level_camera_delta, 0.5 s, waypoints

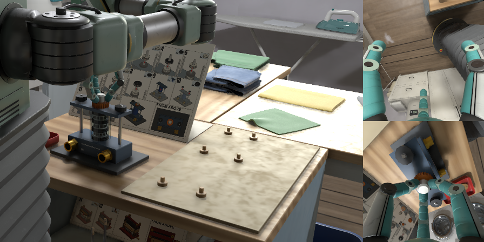R -179 403 1323, 0 100 1, -100 0 1, 17, tips 0 -17 146, 14 9 146, -12 7 146. L -613 253 1231, 0 100 0, 99 0 -15, 142, tips 0 82 147, 71 -41 147, -71 -41 147. Base. Camera 1429, 2 33 95, 100 -7 0

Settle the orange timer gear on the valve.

R501497500499500500510t500495500i504502500m496502500 L500500501 B500500500
